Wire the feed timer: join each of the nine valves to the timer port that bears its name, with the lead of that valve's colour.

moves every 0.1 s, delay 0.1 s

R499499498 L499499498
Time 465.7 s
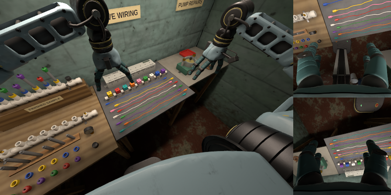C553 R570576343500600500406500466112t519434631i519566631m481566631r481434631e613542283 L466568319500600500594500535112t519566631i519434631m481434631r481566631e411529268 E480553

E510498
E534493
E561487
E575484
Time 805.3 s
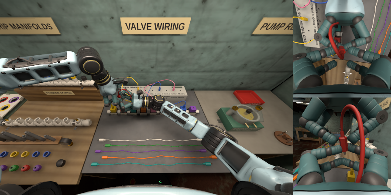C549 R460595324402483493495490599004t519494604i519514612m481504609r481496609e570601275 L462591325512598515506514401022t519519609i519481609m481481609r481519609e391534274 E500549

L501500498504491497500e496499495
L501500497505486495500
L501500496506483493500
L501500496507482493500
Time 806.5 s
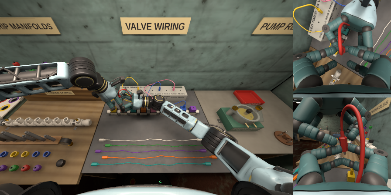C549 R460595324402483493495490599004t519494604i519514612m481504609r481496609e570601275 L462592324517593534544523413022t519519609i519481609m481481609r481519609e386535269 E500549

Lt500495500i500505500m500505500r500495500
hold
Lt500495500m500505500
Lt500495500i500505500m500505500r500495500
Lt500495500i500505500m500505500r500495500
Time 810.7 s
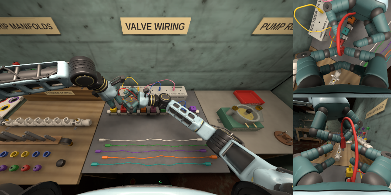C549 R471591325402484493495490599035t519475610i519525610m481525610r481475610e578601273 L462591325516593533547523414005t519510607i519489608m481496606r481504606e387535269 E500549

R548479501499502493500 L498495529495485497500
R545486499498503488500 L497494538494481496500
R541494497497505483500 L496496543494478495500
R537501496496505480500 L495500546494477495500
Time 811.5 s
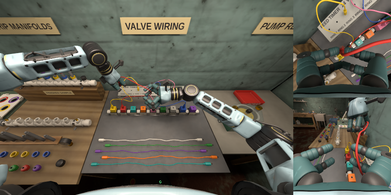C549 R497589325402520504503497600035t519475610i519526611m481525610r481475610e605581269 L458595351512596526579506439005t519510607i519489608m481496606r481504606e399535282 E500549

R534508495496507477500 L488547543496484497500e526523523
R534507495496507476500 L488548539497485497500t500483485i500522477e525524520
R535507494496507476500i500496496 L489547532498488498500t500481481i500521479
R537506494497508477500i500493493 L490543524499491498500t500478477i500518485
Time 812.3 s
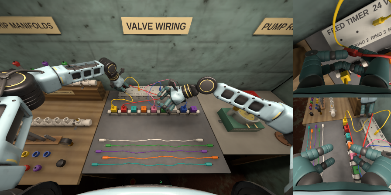C549 R515597322425566510514502599033t519475610i519524608m481536619r481475610e616564266 L457619367511596524589501455001t519520615i519503596m481496607r481504606e413547291 E500549

R546502496498511478500i500502502m500485486
R504497498501500504500t500499501i500502503m500484484r500499501 L504495498500500500500 B500500500
Ri500502502m500483481
Rt500499500m500484480
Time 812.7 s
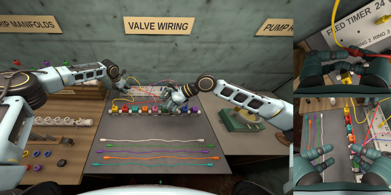C549 R516598321427568505509503600036t519474611i519526611m481532616r481474611e616565267 L459619367510596525589503454001t519521615i519503595m481496607r481504607e414547291 E500549

hold
hold
L498499498
hold
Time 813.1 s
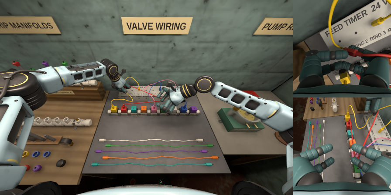C549 R514598321425566506510503599037t519474611i519526611m481528613r481474611e615565267 L458619367511596525589502454001t519520616i519503596m481496607r481504607e413547291 E500549

hold
R509496500
R505496501
R499496502
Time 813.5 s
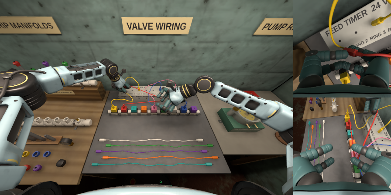C549 R513598322425566506511503599037t519474611i519526611m481527611r481474611e614565268 L458619367511596525589502454001t519520616i519503596m481496607r481504607e412547291 E500549

R493496502 L500499498499499500500
R487494502 L501498498
R482492501 L501496497
R479488499m500497494 L500491495t500472470i500508498m500522475r500479476
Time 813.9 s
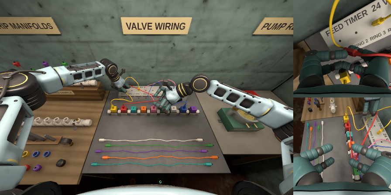C549 R508597323426567508513502599037t519474611i519526611m481521604r481474611e610566272 L457619367510596524589502455001t519519616i519502596m481496607r481504607e411547291 E500549

R477484496m500500498 L500485492
R476480492m500501499 L500477489
R476479490m500503503e488491515 L499471486
R479480489m500505506 L498467482500499500500
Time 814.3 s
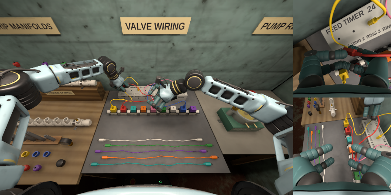C549 R501591322426567509514502599037t519474611i519526611m481521604r481474611e606564277 L456613365510596524589502455001t519519616i519502597m481496607r481504607e408544289 E500549

R482484487 L497465478500498500500
R486491486m500504505 L494463472500495500500e481479484
R490498485 L492462466499493500500
R493504484 L489461460499491500500
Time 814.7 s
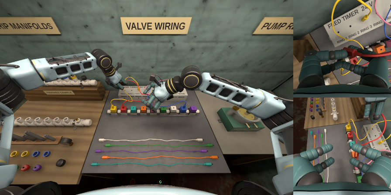C549 R496588318427567509514502599037t519474611i519526611m481526611r481474611e604562279 L455601357509596525591502459001t519519616i519502597m481496607r481504607e401537284 E500549

R496507484 L488462456499490500500
R497508484 L487465453499489500500
R497508485 L488471450499488500500
R498507487 L490481447499487500500e477492472
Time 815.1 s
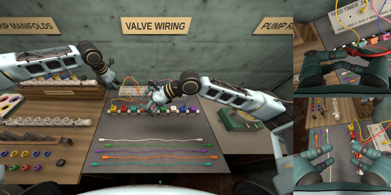C549 R494590313426567509514501599037t519474611i519526611m481527611r481474611e605563278 L451590343507596526595501470001t519519616i519502597m481496607r481504607e392533275 E500549

R498505491 L491491444499486500500e478495472
R499503494 L493500442499485501500
L494507442499485501500
L495516447499487500500
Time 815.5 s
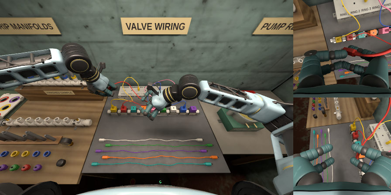C549 R494592311426567509514502599037t519474611i519526611m481527611r481474611e605564278 L448589325502596527599502485001t519519616i519502597m481496607r481504607e385533266 E500549

L496525454499489500500
L496535464
L497542471
L498545477
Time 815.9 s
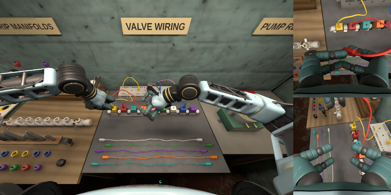C549 R494592311426567509514502599037t519474611i519526611m481527611r481474611e605564278 L447598313500596527600502494001t519519616i519502597m481496607r481504607e381538261 E500549

L499544480499499500500e497513499
L499537485
L500528488
L500517492
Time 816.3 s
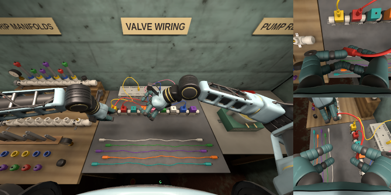C549 R494592311426567509514502599037t519474611i519526611m481527611r481474611e605564278 L446611308499597526600502495001t519519616i519502597m481496607r481504607e380542261 E500549

hold
hold
hold
hold
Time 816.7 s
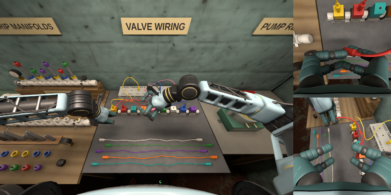C549 R494592311426567509514502599037t519474611i519526611m481527611r481474611e605564278 L446614307499597526600502495001t519519616i519502597m481496607r481504607e380542261 E500549

hold
hold
hold
L500500500
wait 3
L500505500500499501500
L500512501500498501500
L500522504500495503500
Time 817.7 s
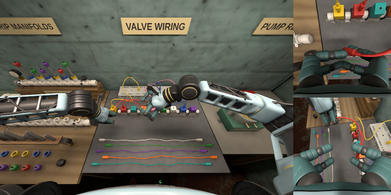C549 R494592311426567509514502599037t519474611i519526611m481527611r481474611e605564278 L446615307499597526600502496001t519519616i519502597m481496607r481504607e380543262 E500549

L499532506500493504500e509514519
L499540507500490505500e512523523
Re500502500 L499544508500490505500e512537520
L499545508500490505500e510551513
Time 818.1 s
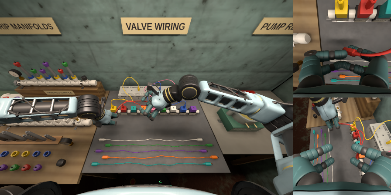C549 R494592311426567509514502599037t519474611i519526611m481527611r481474611e605564278 L445625309493597525600507504001t519519616i519502597m481496607r481504607e383549268 E500549

L499543507500491504500e510557506
L498538504500492503500e507551499
L498532502501494502500e506539497
L498525500e505526497
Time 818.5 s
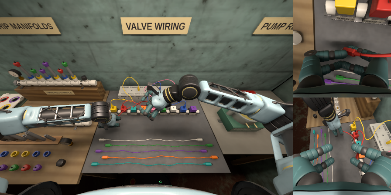C549 R494592311426567509514502599037t519474611i519526611m481527611r481474611e605564278 L445638312486596523598511514001t519519616i519502597m481496607r481504607e386565269 E500549

L500519500501498501500e504517499
L500513499
L500509499
L500505499
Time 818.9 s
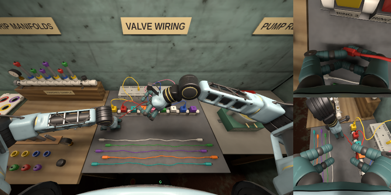C549 R494592311426567509514502599037t519474611i519526611m481527611r481474611e605564278 L445644312484596523598512516001t519519616i519502597m481496607r481504607e387569269 E500549

hold
Rm500500499
hold
hold
Lt500474473i500507500m500519479r500481480
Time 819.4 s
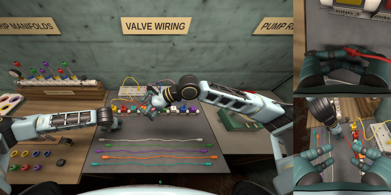C549 R494592311426567509514502599037t519474611i519526611m481527611r481474611e605564278 L445645312484596523598512516001t519519616i519502597m481496607r481504607e387569269 E500549

Lt500485485i500494509m500506494r500495494
Lt500502494i500479513m500485503r500515504
Lt500508496i500474513m500477505r500523505
Rm500500499 Lt500510498i500470513
Lt500509500i500480506
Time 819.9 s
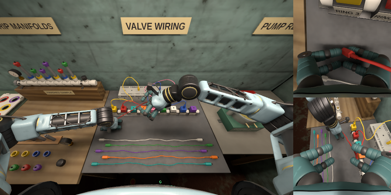C549 R494592311426567509514502599037t519474611i519526611m481526611r481474611e605564278 L445645312484596523598512516023t519523611i519483608m481482610r481518610e387569269 E500549

Lt500503500i500492503r500509502
Li500499500r500507502
Rm500501500 Li500501500r500507503
Lr500507503
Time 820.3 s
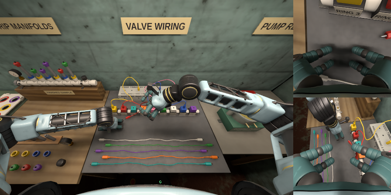C549 R494592311426567509514502599037t519474611i519526611m481526610r481474611e605564278 L445645312484596523598512516039t519527611i519472612m481473612r481525610e387569269 E500549

Lr500508503
hold
Lr500508504
L500500499
L501500497r500508504
L501500494r500508504e499506496
L502499490e499509494
